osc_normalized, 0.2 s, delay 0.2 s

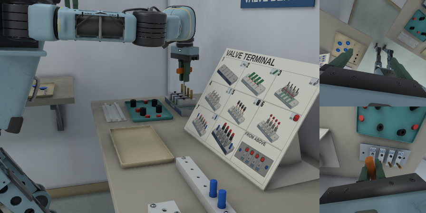R 611 -188 136, 0 0 -100, -11 99 0, 15. L 330 279 391, 0 0 -100, 0 -100 0, 110. Base. Camera -84 -1206 381, 48 83 -28, 87 -50 -1

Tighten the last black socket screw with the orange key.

[0.000, -0.004, -0.001, 0.010, 0.008, -0.683, 1.00, 0.000, 0.000, 0.000, 0.000, 0.000, 0.000, -1.00, 0.000, 0.000, 0.000]
